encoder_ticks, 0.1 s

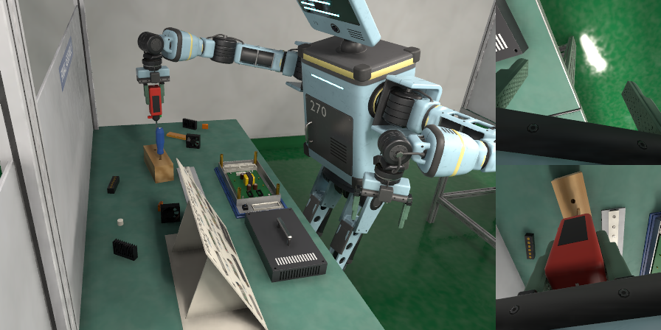R joints 110 37 -88 51 92 -100 -70, 597 -384 276, -2 2 -100, -99 10 2, 42. L joints 109 102 -96 133 89 -91 79, 262 451 184, 1 1 -100, -74 68 0, 110. Torso joints 500. Base. Camera 1036 1076 806, -45 -76 -46, -88 48 6
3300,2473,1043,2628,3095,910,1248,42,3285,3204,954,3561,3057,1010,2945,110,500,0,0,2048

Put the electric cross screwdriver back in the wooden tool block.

3273,2464,1042,2599,3080,938,1225,32,3285,3205,953,3562,3057,1010,2944,110,500,0,0,2048
